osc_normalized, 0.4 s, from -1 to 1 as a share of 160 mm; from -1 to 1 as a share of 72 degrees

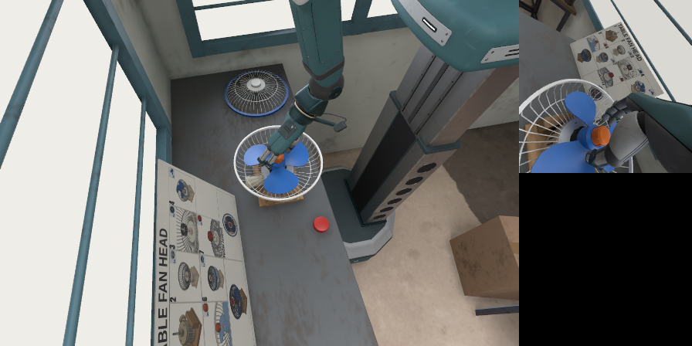R 417 108 162, 9 -16 -98, 87 49 0, 59, tips 15 10 124, 21 83 125, 4 85 125. Camera 520 510 779, -6 -50 -86, -98 17 -3

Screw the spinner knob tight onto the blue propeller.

[0.000, -0.003, -0.001, 0.000, 0.000, 0.000, 0.04, -0.004, -0.054, 0.006, 0.000, 0.013, 0.005, 0.000, -0.003, 0.005]
